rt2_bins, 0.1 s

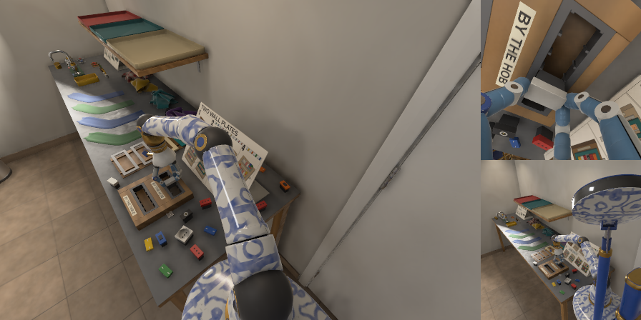R 625 -45 68, -18 -6 -98, 3 -100 5, 30, tips 0 -48 147, 8 7 147, -8 7 147. Base. Head -39 45. Camera 4 100 742, 55 -44 -70, -63 -78 0

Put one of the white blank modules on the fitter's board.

0 128 128 124 128 128 128 227 128 128 128 128 128 128 128 128 128 128 128 128 128 128
